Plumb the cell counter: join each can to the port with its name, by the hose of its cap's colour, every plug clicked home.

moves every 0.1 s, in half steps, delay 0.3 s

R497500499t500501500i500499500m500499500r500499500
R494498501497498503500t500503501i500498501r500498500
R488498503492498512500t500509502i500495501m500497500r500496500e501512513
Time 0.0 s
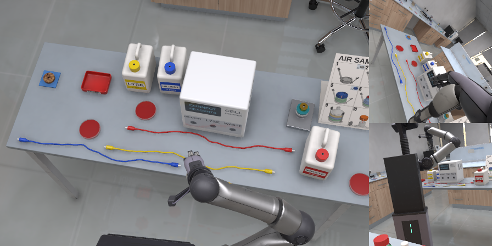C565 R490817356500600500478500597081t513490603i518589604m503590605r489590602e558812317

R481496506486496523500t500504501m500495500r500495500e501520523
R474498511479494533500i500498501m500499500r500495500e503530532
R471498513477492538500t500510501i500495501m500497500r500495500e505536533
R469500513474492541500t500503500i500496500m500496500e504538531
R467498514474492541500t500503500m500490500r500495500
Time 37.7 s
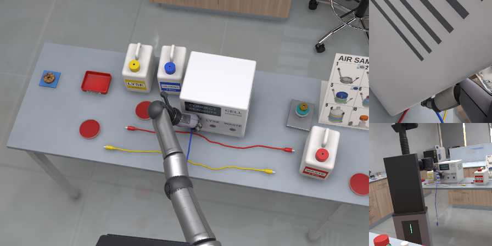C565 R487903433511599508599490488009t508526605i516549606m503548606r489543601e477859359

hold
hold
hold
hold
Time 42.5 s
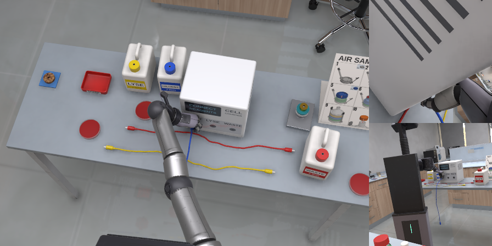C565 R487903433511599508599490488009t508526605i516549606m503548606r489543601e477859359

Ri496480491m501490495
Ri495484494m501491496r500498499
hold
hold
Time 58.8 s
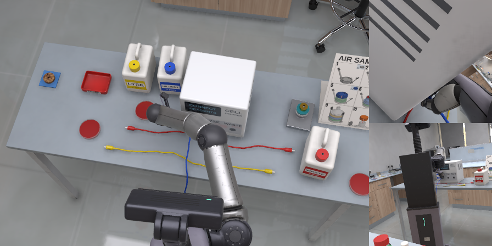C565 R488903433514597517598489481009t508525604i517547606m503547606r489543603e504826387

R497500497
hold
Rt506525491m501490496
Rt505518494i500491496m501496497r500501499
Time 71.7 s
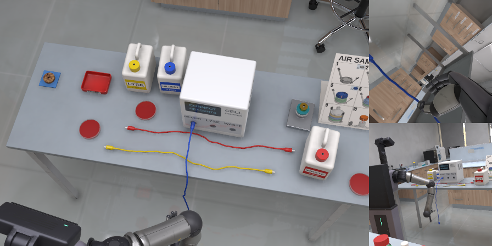C565 R470981364545518587411499546030t513518604i518561605m503561605r490561602e483900340

R500550500e500552500
R500552500e500554500
R498552501e502554499
R498556501e500558500
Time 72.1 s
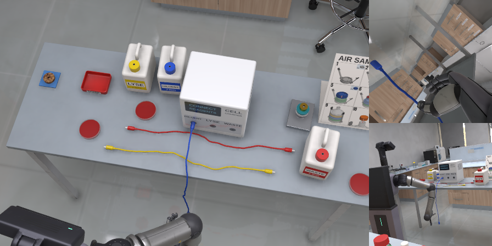C565 R470990364545518587411499546030t513518604i518561605m503561605r490561602e483909340

R497556499e500558500
R498556501e500558500
R500554500e502556499
R500554500e502556499
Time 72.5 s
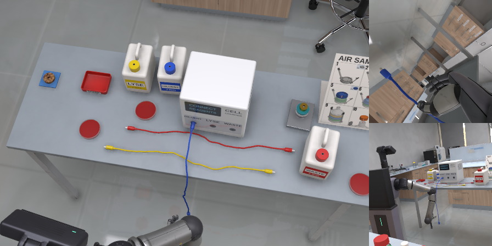C565 R470999364545518587411499546030t513518604i518561605m503561605r490561602e483918340

R500558500e499560498
R498554501e500556500
R498554501e500556500
R497554499e500556500
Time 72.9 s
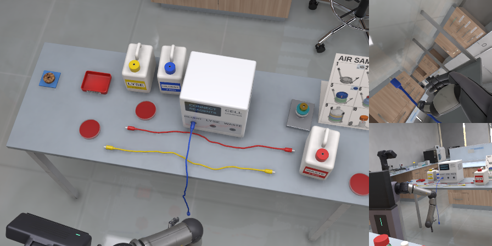C565 R470999364545518587411499546030t513518604i518561605m503561605r490561602e483928340

R499554498e500556500
R500550500e502552499
R500544500e506546498
R498534501e506536498
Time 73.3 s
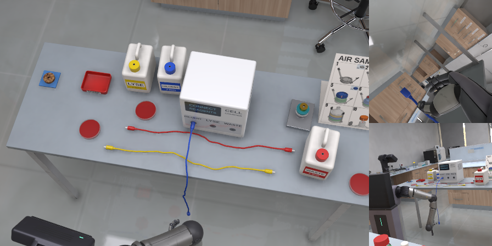C565 R470999364545518587411499546030t513518604i518561605m503561605r490561602e483938340

R498522501e506524498
Re502514499
R500504500
hold
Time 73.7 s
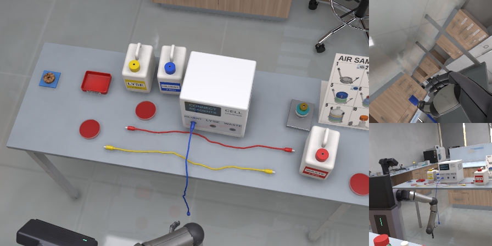C565 R470999364545518587411499546030t513518604i518561605m503561605r490561602e484946340

hold
R507500517502500499500
R514498533504500498500
R519498550506500499500
R521498554
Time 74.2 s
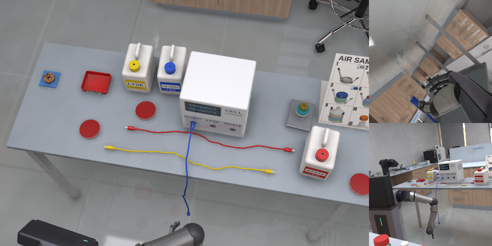C565 R470999364545518587411499546030t513518604i518561605m503561605r490561602e484947340

R521500550504500498500
R517500540
R513500531
R511498526
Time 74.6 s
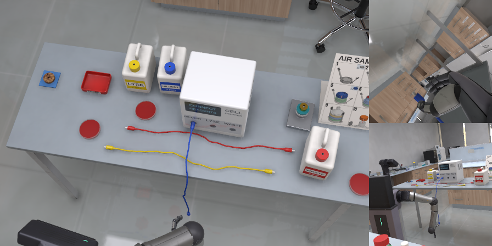C565 R473999372545515588411498546030t513518604i518561605m503561605r490561602e484946341

R508498518
hold
hold
hold
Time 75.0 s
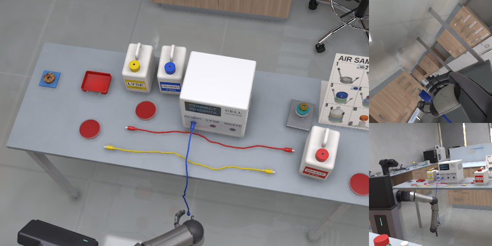C565 R476999378545514588411498546030t513518604i518561605m503561605r490561602e484945342

Rt500504500i500496500m500495500r500496500
Rt500505500r500495500
Rt500505500i500496500m500494500
Rt500504500i500496500m500494500r500495500
Rt500504500i500496500m500494500r500495500
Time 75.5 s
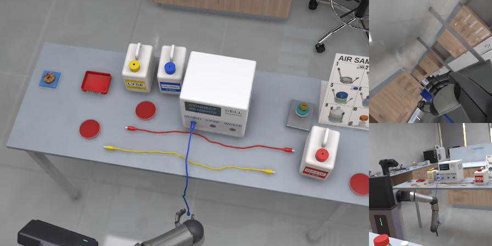C565 R476999379545514588411498546027t513520604i518559605m503559606r490559602e484945342

Ri500496500m500494500r500495500
Rt499504500i500496500m500494500r500495500
Rt499504500i500496500m500494499r500495500
Rt499499500i500496500m500499499r500495500
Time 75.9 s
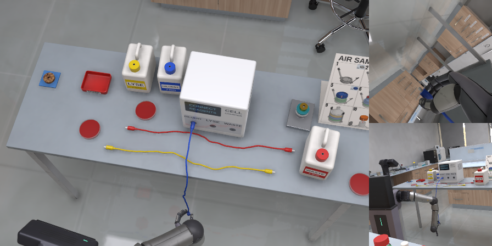C565 R476999379545514588411498546016t513525604i518554605m503552606r490553602e484945342

Ri500495500r500495500
Rt500509498i500498499m501497499r500496500
Rt502517495i500496498m501494498
Rt503523492i499493496m501493497
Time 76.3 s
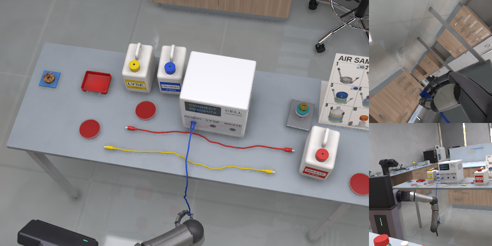C565 R476999378545514588411498546013t513524605i518551605m503549606r490547602e484945342

Rt502520493i499491497m500492497
Rr500498500
Rt501518494i500490497
hold
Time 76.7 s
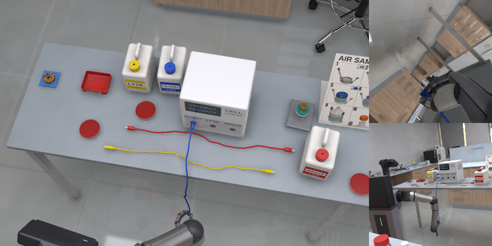C565 R476999379545514588411498546010t514527604i517551605m504549606r490545602e484945342

Rm501492496r500497499
R499492498e501494497
R499484498e501486497
R500474500t500518493r500500499e501476497
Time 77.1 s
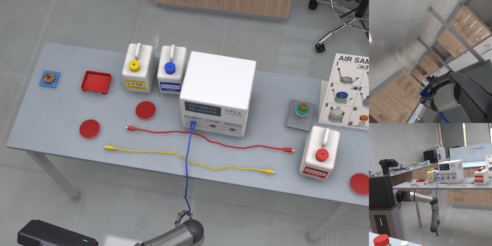C565 R476999379545514588411498546010t514527605i518551605m503549606r490544603e484945342

R498466501e499470498
R498458501e499460498
R500450500t499518493r501498499e500452500
R500440500e502444499
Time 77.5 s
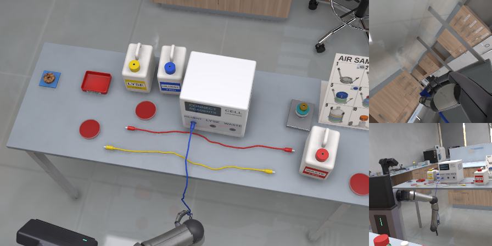C565 R476999378545514588411498546010t514527605i518551605m503548606r489543602e484943342

R500432500e506436499
R498434501e506438498
R497442499e502444499
R498444501e500446500
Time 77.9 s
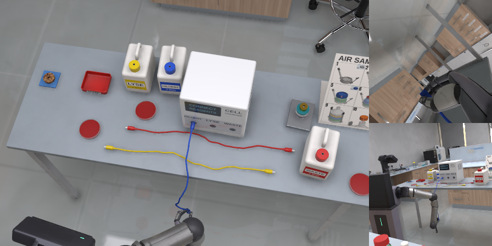C565 R476999378545514588411498546010t514527604i518551605m503548605r490543602e484935342

R500444500e500448500
R500446500e500450500
R499450498e498454501
R497450499t498518493r500499500e500452500
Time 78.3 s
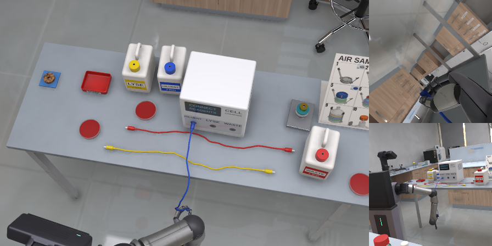C565 R476999378545514588411498546010t514527604i518551605m503548605r490543602e485925342

R498448501e500452500
R498448501e499450498
R500446500e499448498
R500442500e499446498
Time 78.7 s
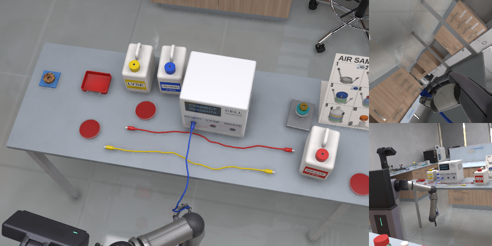C565 R476996378545514588411498546010t514527604i518551605m503548605r490543602e485916342

R498444501e498446501
R498442501e500446500
R497446499e500448500
R499446498e500448500
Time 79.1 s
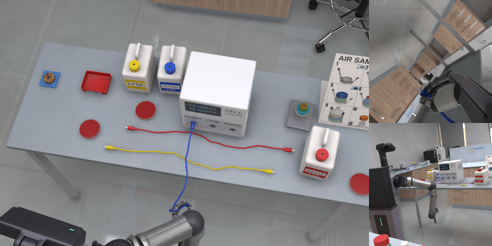C565 R476987378545514588411498546010t513527604i518550605m503548605r490543602e485907342

R500448500e498450501
R500444500e500448500
R498446501e500448500
R497448499e500450500
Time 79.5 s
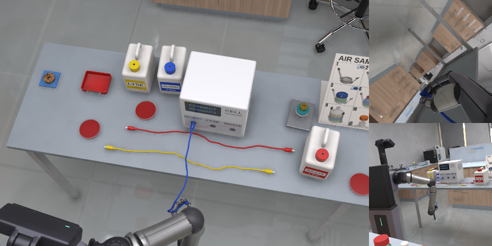C565 R476978378545514588411498546010t513527604i518550605m503548605r490543602e485898342

R498448501e500450500
R498448501e500450500
R498446501e500448500
R499446498e499448498
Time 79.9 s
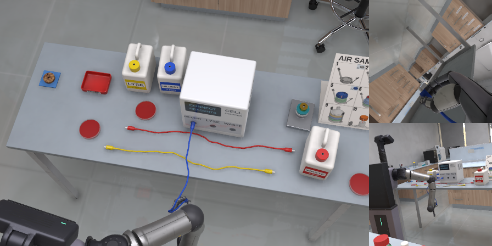C565 R476969378545514588411498546010t513527604i518550605m503548605r490543602e485889342

R499444498e499446498
R500442500e500446500
R498446501e500448500
R498448501e500450500
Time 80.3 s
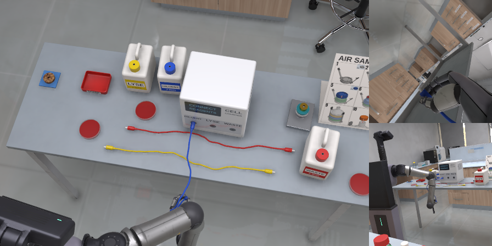C565 R476960378545514588411498546010t513527604i518550605m503548605r490543602e485880342

R498448501e500450500
R500446500e500450500
R498448501e500450500
R497450499e500452500
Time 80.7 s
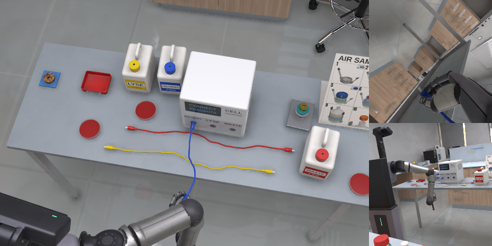C565 R476951378545514588411498546010t513527604i518550605m503548605r490543602e485871342

R497454499e497458499
R497460499e492464501
R498470501t498518494m501491496e494472501
R498480501e494484502
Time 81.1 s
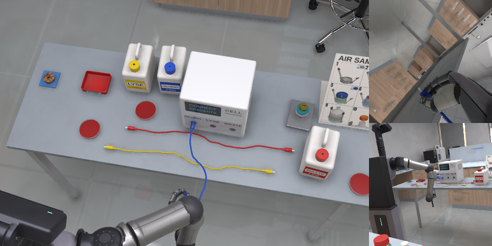C565 R476943378545514588411498546010t513527604i518550605m503548605r490543602e485862342

Re500492500
hold
hold
hold
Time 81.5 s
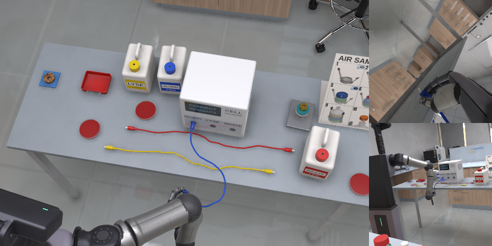C565 R476938378545514588411498546010t513527605i518550605m504548605r490543602e484857342

hold
hold
hold
hold
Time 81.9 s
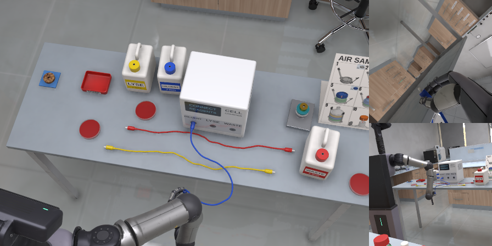C565 R476938378545514588411498546010t513526605i518550605m504548605r490543602e484857342

hold
hold
hold
hold
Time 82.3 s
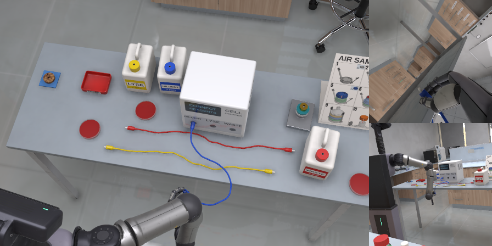C565 R476938378545514588411498546010t513526605i518550605m504548605r490543602e484857342

hold
R495480498498496494500
R490460498496492486500
R483428496494486476500
R474406496494482470500t500519493
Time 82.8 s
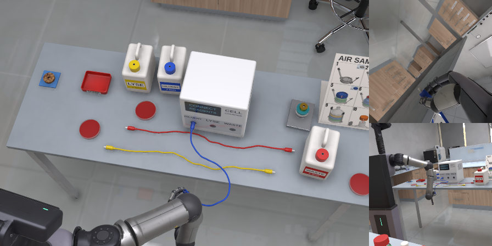C565 R476938378545514588411498546010t513526605i518550605m504548605r490543602e484856342

R470390500494482466500e526380495
R466384508495486467500e503376516
R467380525500494470500
R467378540504504474500
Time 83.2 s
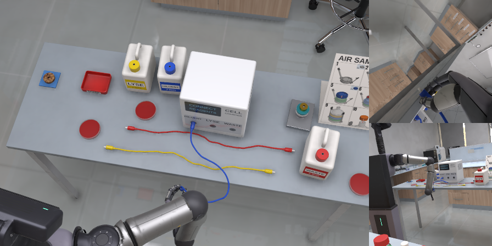C565 R473926378540512591409512539010t513526605i518550605m504548605r490543602e488845341

R465380556511516480500
R464386568516528487500
R463394581519536494500
R462402595519538498500e493464494
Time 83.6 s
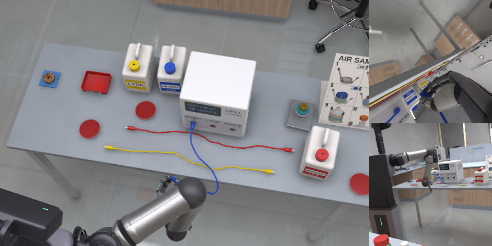C565 R468906382539506592411528536010t513527605i518550605m504548605r490543602e488825345

R464410605516536502500
R467416610512532503500
R469426616508530508500
R471434621504528509500e470482530
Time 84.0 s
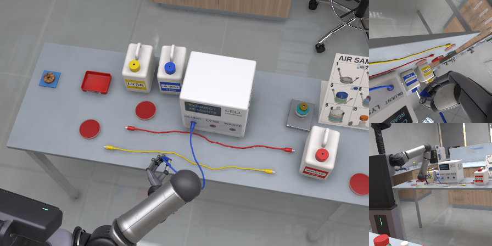C565 R462888396557495582421526556010t513527605i518550605m504548605r490543602e484813346

R477444623501524513500e467484534
R484450624499522513500e458486540
R488454629497520514500e455482541
R489458633496518515500e446490547
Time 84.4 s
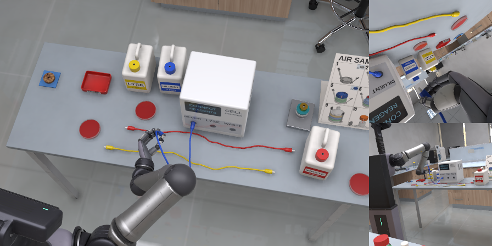C565 R458876416571494571432521570010t513527605i518550605m504548605r490543602e481809349

R491462637493516518500e445494545
R494468638492516521500e444500546
R500472637491514524500e444508546
R504476636489512524500e442516547
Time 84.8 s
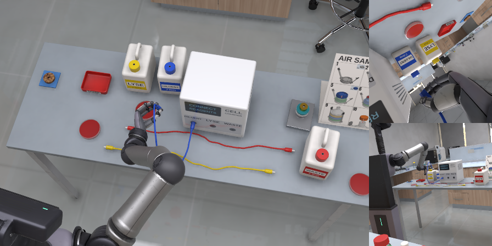C565 R457869438579501562439516578010t513527605i518550605m504548605r490543602e473807356

R508482631488510523500
R513490627490508522500
R522506608493506518500
R531522582
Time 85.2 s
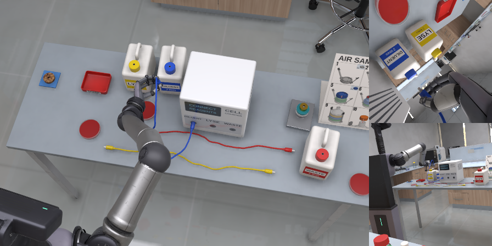C565 R457865461583516554444513582010t513527605i518550605m504548605r490543602e463808364

R536532554498500505500
R533530532
R524520516
hold
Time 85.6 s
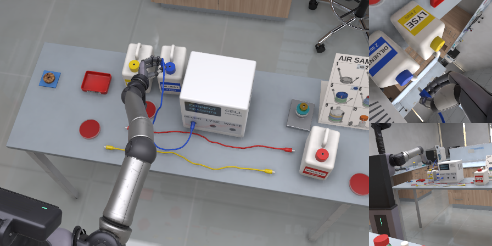C565 R460867479583526550446512584010t513527605i518550605m504548605r490543602e452815372

hold
R499498498500500500500
hold
hold
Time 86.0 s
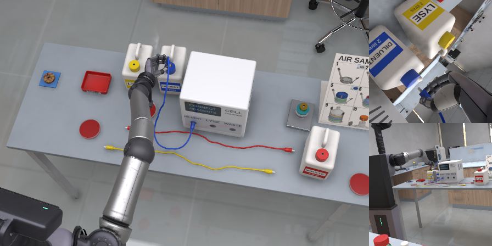C565 R464870482582527550446512583010t513527605i518550605m504548605r490543602e450821374

R497498497t500518494m500491495
R498502501
R498510510
R499520513
